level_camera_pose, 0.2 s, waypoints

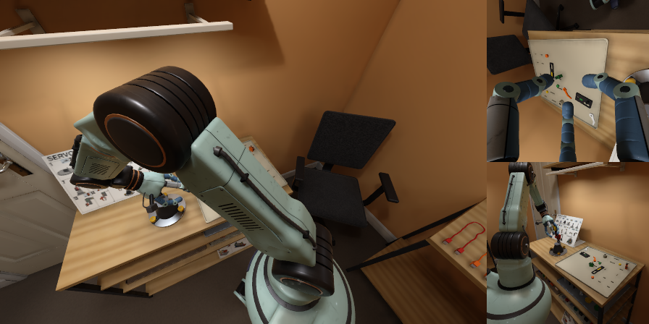R -222 510 317, 59 77 26, -81 55 20, 46, tips 0 -31 147, 27 16 146, -27 16 147. Base. Head -48 48. Camera 1553, 0 74 67, 100 0 0
R444627329559577526419555520046t500500500i500500500m500500500 B500500500 E500500

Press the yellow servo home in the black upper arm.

R439626327551585513419543539046
